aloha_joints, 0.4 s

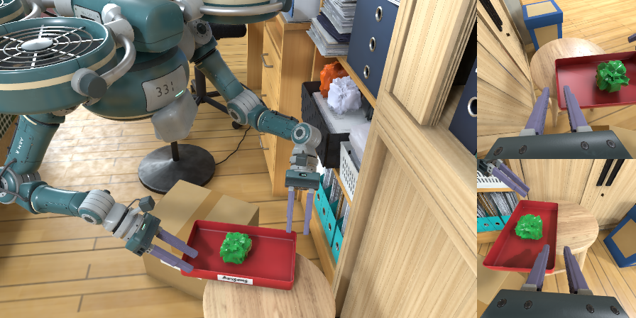R joints -22 33 -3 126 -141 44 -12, 342 -171 515, 71 40 -58, 49 -87 0, 29. L joints 35 9 -14 67 55 -69 124, 480 53 519, 37 -66 -66, -87 -49 0, 29. Torso joints 218. Camera 770 -517 1216, -50 61 -61, 77 63 -1
[0.606, 0.164, -0.252, 1.170, 0.959, -1.201, 2.172, 0.36, -0.386, 0.581, -0.050, 2.195, -2.454, 0.761, -0.206, 0.36, 0.218]

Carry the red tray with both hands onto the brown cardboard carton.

[0.635, 0.113, -0.258, 0.997, 0.964, -1.106, 2.068, 0.36, -0.309, 0.537, -0.132, 2.063, -2.468, 0.705, -0.260, 0.36, 0.218]
